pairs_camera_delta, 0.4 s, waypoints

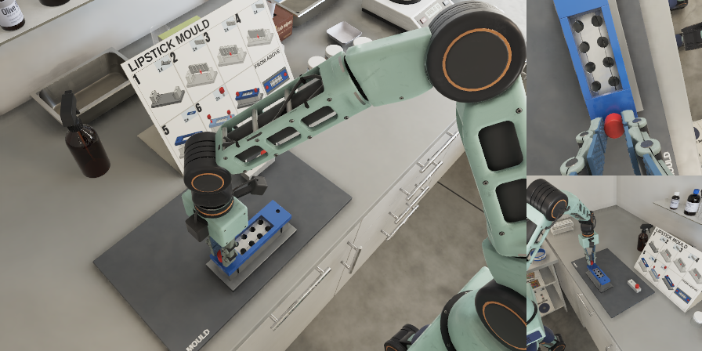R -78 146 845, 0 58 81, 72 57 -41, 20. Base. Camera 1785, 0 -58 -81

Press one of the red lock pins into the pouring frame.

position x=+0 y=+3 z=+4 rotation rx=+0.0 ry=-0.1 rz=-0.1 grip=-20
